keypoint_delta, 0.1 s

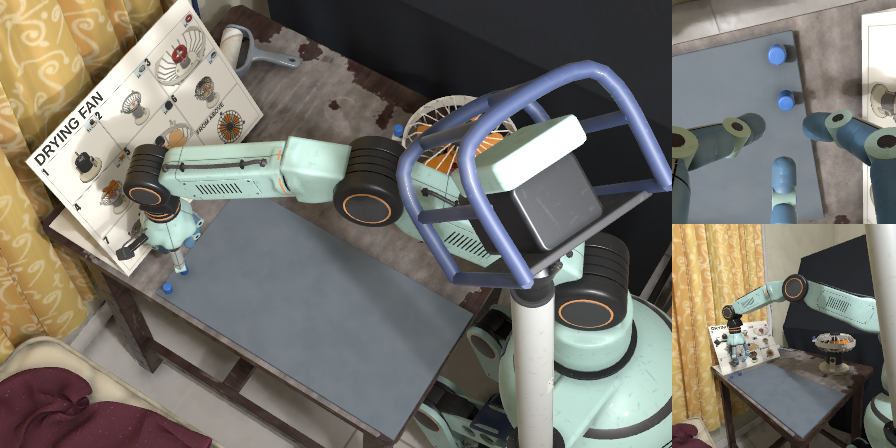R -302 1573 804, 1 100 0, -27 0 96, 30, tips 0 -23 146, 20 12 147, -20 12 146. Base. Camera 1664, -2 88 48, 100 2 0

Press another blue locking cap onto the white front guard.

R500520501498500503500499495t500500500i500500500m500500500 B500500500
